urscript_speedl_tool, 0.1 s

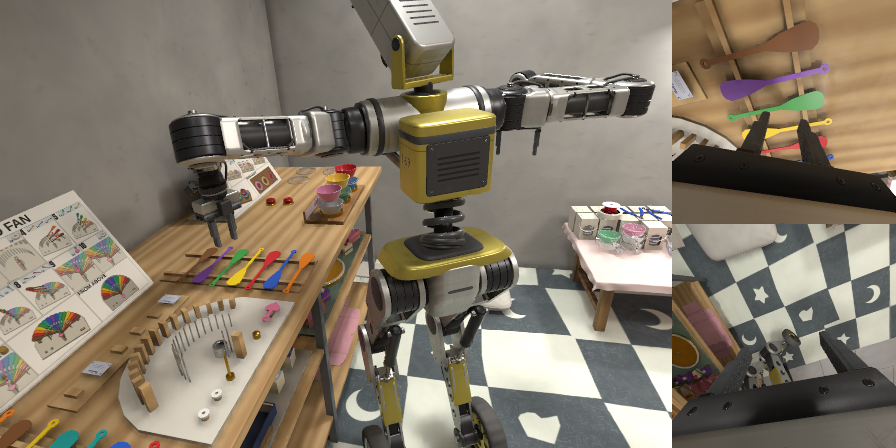R 539 386 1250, 0 100 0, 92 0 -40, 95. L -337 461 946, 2 100 -2, 66 0 75, 40. Base. Camera 552, -4 43 90, 100 9 0

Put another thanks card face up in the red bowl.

speedl(in_tool([0.000, 0.000, 0.000, 0.00, 0.00, 0.00]), a=5) # right
rq_move(36) # right
speedl(in_tool([0.003, -0.238, 0.030, -0.01, 0.04, -0.52]), a=5) # left
rq_move(163) # left
set_base([0.000, 0.000, 0.00])
